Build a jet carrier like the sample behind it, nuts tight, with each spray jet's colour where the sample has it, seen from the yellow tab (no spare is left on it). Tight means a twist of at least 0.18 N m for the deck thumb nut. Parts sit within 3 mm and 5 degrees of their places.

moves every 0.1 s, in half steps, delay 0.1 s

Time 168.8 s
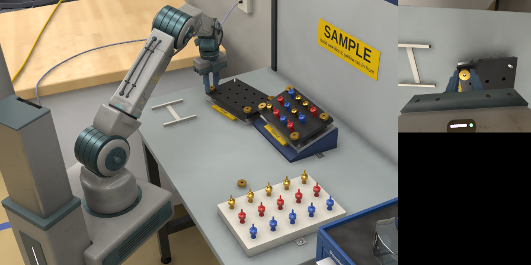C533 R491730674500600500591500542025e469635597

R500500500500620500500
R502500499500622500500
R502500499499622498500
R502500499499622498500e475496512
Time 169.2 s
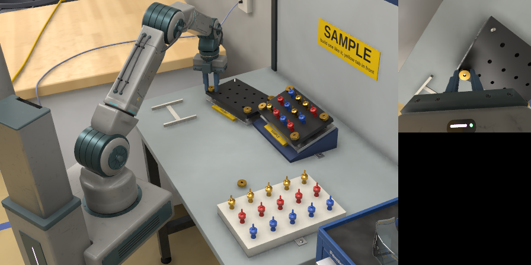C533 R491730674500600500591500458025e462633600

R502500499499622498500
R502500499500622500500
R502500499500622500500
R502500499499622498500
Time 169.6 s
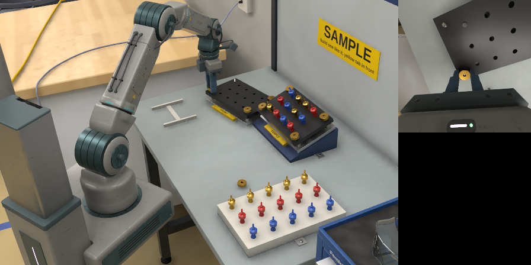C533 R492730674500600500525500403025e457633603

R502500499497622499500
R502500499498622501500
R502500499498620501500
R502500499497620499500
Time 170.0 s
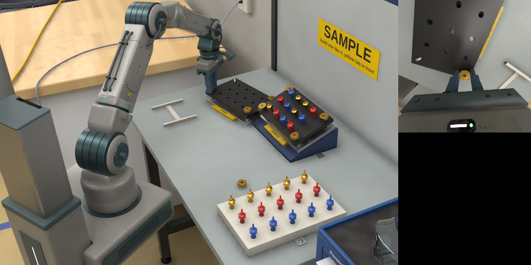C533 R492730674499600500441500419025e450633606

R502500499497622499500
R501500497497622499500
R499500498500614500500
R499500498500574500500
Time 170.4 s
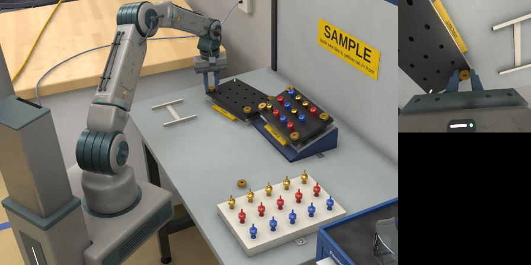C533 R492730674500600500400500493025e444634610

hold
hold
hold
R501500497498454501510
